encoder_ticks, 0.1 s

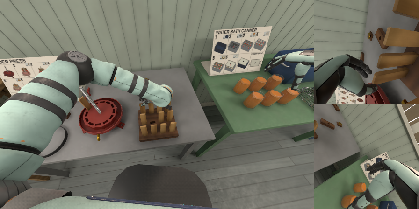R joints 93 109 -79 120 109 -64 27, 443 -389 386, 8 -19 -98, 93 37 0, 81, tips 13 -10 103, 18 89 104, 3 90 105. L joints 93 26 -105 93 97 -119 133, 484 117 150, -12 58 -81, -98 -20 0, 24, tips 13 -21 105, 20 -58 106, 5 -58 105. Torso joints 286. Base. Camera 112 4 645, 59 5 -81, 7 -100 -1
3105,3293,1147,3409,3288,1321,2357,81,13,-10,103,18,89,104,3,90,105,3112,2341,856,3104,3155,690,3563,24,13,-21,105,20,-58,106,5,-58,105,286,0,0,2048

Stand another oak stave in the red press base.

3105,3294,1147,3409,3288,1321,2357,81,13,-10,103,18,89,104,3,89,105,3089,2330,849,3087,3128,704,3560,23,13,-21,105,20,-57,106,5,-57,105,286,0,0,2048
